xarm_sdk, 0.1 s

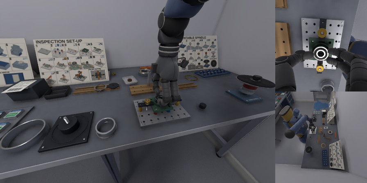R 445 -122 72, 2 -1 -100, -99 -16 -1, 37, tips 0 -32 159, 15 27 160, -15 27 160. Base. Head -3 34. Camera 142 -9 316, 83 -4 -56, -5 -100 0
arm.set_servo_cartesian([444.9, -121.9, 71.5, -179.2, -0.9, -80.6])
arm.set_gripper_position(204)
arm.move_thumb(0.0, -32.0, 159.0)
arm.move_index(15.2, 27.3, 160.4)
arm.move_middle(-15.2, 26.7, 160.2)
base.move(0.0, 0.0, 0.0)
head.move(-3.0, 34.1)

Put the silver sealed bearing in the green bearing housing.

arm.set_servo_cartesian([444.7, -122.7, 71.6, -179.2, -0.9, -80.6])
arm.set_gripper_position(123)
arm.move_thumb(0.0, -25.9, 156.6)
arm.move_index(15.2, 21.5, 157.7)
arm.move_middle(-15.2, 22.0, 157.8)
base.move(0.0, 0.1, 0.0)
